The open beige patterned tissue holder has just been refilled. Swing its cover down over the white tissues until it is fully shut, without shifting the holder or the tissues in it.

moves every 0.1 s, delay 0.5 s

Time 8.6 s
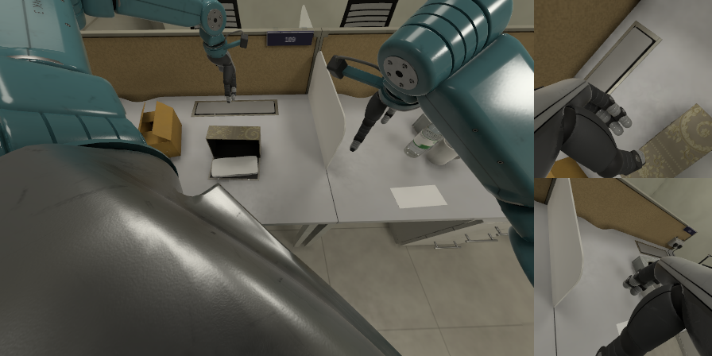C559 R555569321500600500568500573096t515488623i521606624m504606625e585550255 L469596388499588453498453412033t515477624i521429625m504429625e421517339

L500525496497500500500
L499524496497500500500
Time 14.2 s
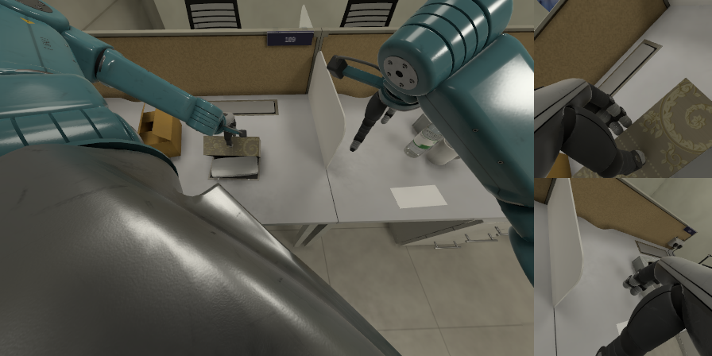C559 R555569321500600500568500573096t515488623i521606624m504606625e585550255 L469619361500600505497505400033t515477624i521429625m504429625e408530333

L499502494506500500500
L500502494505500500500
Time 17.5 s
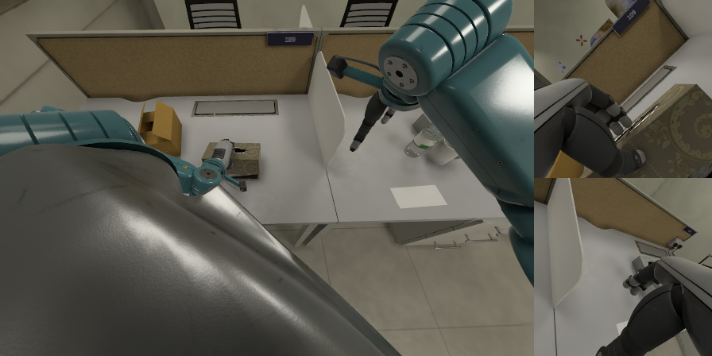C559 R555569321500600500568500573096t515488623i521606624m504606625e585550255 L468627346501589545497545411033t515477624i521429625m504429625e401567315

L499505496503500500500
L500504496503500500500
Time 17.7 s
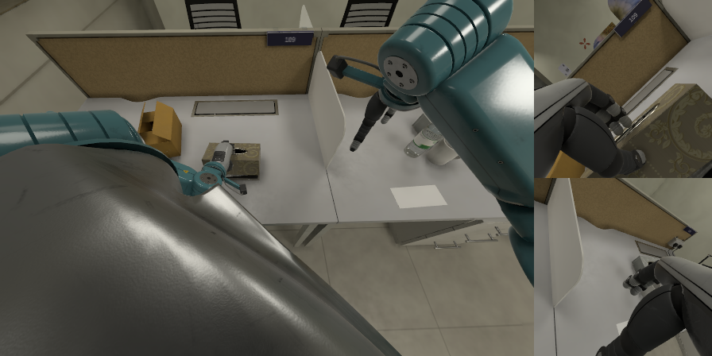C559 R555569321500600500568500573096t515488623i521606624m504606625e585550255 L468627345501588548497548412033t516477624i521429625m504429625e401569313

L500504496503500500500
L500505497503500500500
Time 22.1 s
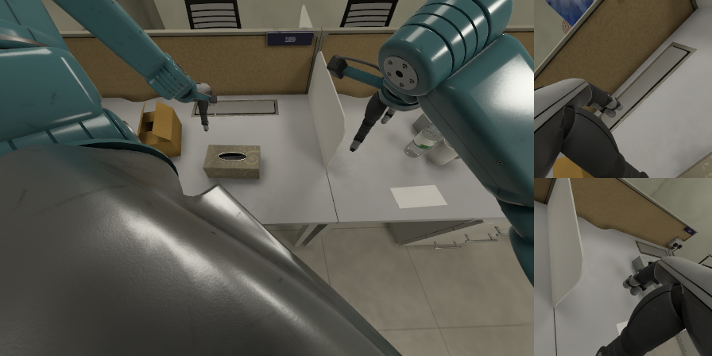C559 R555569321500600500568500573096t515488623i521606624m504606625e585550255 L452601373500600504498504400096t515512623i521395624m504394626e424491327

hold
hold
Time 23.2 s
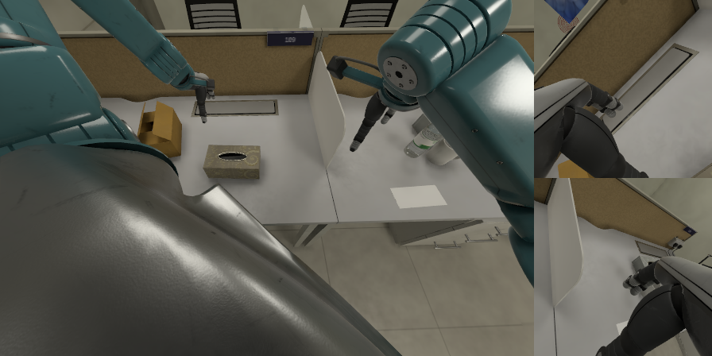C559 R555569321500600500568500573096t515488623i521606624m504606625e585550255 L452597376500600500498500400096t515512623i521395624m504394626e426486324

done
